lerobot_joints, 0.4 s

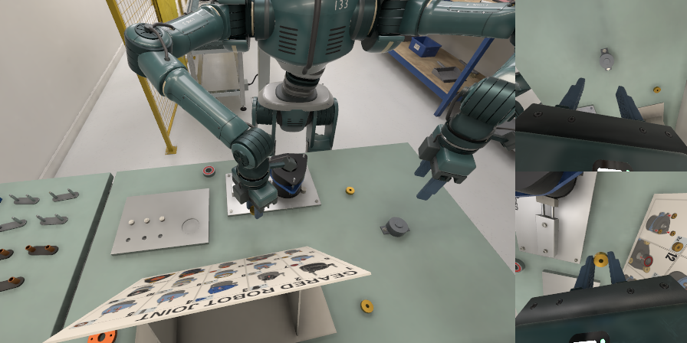R joints 95 29 -112 85 -84 71 -74, 514 -143 96, 1 0 -100, 79 62 1, 24. L joints 105 45 -109 95 -80 82 -60, 490 234 187, -1 1 -100, 95 -30 -1, 58. Torso joints 458. Base. Camera 825 -118 605, -65 -3 -76, -4 100 -1
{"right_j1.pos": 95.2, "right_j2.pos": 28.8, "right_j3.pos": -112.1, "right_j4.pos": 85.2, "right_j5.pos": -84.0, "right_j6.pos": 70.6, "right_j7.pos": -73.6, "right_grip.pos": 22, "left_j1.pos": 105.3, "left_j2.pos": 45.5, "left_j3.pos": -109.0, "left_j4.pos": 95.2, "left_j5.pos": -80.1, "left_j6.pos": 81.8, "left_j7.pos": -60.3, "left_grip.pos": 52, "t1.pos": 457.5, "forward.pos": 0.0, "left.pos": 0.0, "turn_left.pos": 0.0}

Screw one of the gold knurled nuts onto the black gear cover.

{"right_j1.pos": 101.6, "right_j2.pos": 26.4, "right_j3.pos": -107.5, "right_j4.pos": 94.3, "right_j5.pos": -80.6, "right_j6.pos": 77.3, "right_j7.pos": -77.4, "right_grip.pos": 14, "left_j1.pos": 105.3, "left_j2.pos": 45.5, "left_j3.pos": -109.0, "left_j4.pos": 95.2, "left_j5.pos": -80.1, "left_j6.pos": 81.8, "left_j7.pos": -60.3, "left_grip.pos": 52, "t1.pos": 457.5, "forward.pos": -0.1, "left.pos": -0.1, "turn_left.pos": 0.0}
